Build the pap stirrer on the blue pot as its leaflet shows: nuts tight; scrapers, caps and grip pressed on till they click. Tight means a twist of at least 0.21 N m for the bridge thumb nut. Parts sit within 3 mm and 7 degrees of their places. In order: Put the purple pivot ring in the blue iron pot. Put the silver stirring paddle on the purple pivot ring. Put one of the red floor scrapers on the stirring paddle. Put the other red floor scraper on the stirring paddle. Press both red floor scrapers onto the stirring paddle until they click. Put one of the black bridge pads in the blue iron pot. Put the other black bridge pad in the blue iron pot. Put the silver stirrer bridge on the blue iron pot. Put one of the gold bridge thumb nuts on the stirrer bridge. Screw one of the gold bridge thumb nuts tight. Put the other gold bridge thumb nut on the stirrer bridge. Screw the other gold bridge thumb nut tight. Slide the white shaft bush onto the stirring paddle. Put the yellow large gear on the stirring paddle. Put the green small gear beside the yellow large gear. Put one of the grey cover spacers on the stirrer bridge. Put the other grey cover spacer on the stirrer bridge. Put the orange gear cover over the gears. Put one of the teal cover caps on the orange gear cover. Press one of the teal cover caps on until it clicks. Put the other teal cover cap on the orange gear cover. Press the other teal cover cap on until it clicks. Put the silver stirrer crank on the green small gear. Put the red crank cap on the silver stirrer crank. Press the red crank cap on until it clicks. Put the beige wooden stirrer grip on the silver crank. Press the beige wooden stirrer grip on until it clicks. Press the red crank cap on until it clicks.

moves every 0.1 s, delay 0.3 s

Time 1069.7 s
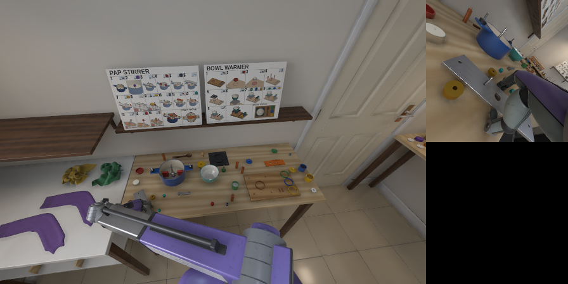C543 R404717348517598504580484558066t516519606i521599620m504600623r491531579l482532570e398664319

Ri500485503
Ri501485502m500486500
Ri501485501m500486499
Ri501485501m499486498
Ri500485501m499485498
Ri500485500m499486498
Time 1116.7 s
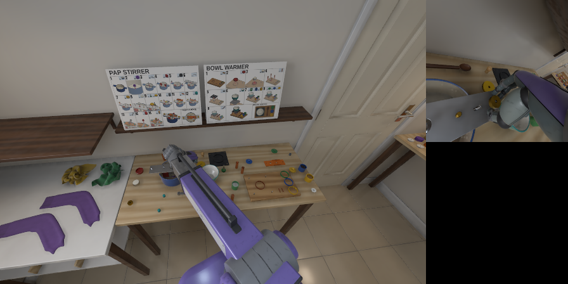C543 R466692409500600499556501583029t515526622i524569623m506570623r492530573l482531565e467637365

R501499500500451502500
R501499500500451502500
R502499501501451502500
R502498501500450502500
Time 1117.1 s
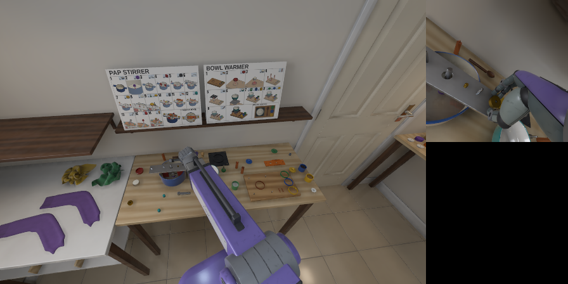C543 R466691410502600499487501599029t515526622i524569623m507570623r492531576l482532568e483636361

R501498501500449502500
R500498501500449502500
R500499500500449501500
R500499500499449501500
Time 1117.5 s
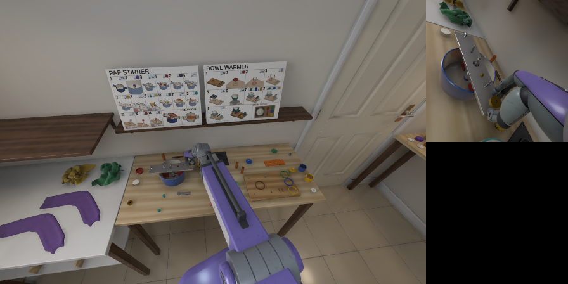C543 R466692410502600499425502566029t515526622i524569623m507570623r491532578l482532570e496636371

R501499500499449501500
R501498501499462501500
R500498500499481500500
R500499499499495500500
